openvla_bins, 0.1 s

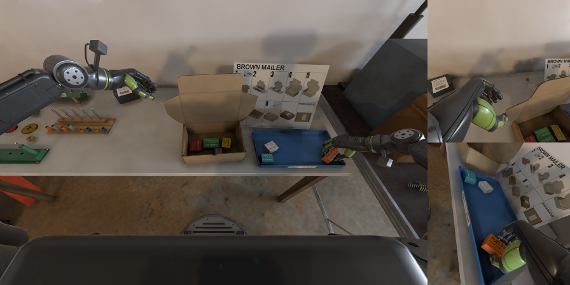R 521 57 650, -1 57 82, -70 -59 41, 25, tips 16 27 124, 21 67 125, 4 66 125, -12 65 121, -28 64 109. L -227 -183 532, 64 40 66, 8 82 -57, 33, tips 15 -23 124, 21 -70 126, 4 -70 125, -12 -70 122, -28 -72 109. Base. Head 0 55. Camera 1301, 0 -57 -82

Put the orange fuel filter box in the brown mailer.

128 119 115 128 130 130 27 128 128 128 128 128 128 128 128 128 128 128 128 128 128 128 128 128 128 128 128 128 86 128 128 128 128 128 128 128 128 128 128 128 128 128 128 128 128 128 128 128 128
